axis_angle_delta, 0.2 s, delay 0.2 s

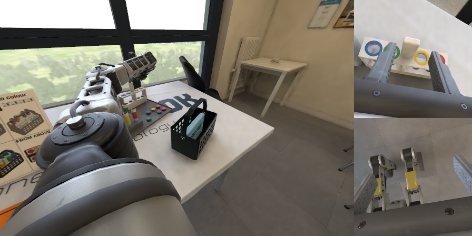R 351 -198 1047, 0 0 -100, 0 -100 0, 110. L 251 851 951, -30 73 -62, 93 38 0, 48. Base. Head 58 36. Camera 86 74 1191, 43 69 -59, 85 -53 0

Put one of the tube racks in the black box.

right position: 0.0 0.0 0.0
left position: -1.1 2.7 -3.8; rotation: -0.31 -0.68 -0.66 0.1
base: 0.0 0.0 0.0
head: -0.1 0.0
